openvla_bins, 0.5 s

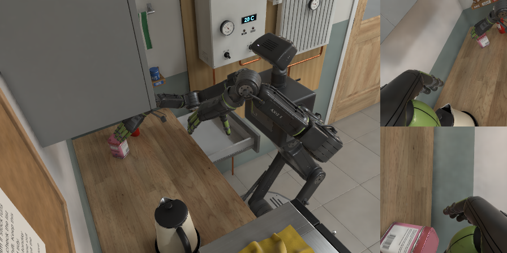R -319 35 1494, -55 45 70, -40 59 -70, 96, tips 15 -10 124, 21 102 125, 4 104 125, -12 104 122, -28 102 103. L 66 9 965, 3 76 65, 96 15 -22, 96, tips 15 12 123, 21 -106 124, 4 -106 125, -13 -107 122, -28 -104 102. Base. Camera 2002, -9 -78 -62

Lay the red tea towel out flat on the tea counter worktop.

131 55 101 147 104 162 231 128 131 128 128 126 128 128 124 128 128 124 128 128 127 129 128 128 128 128 128 128 255 128 128 128 128 128 128 128 128 128 128 128 128 128 128 128 128 128 128
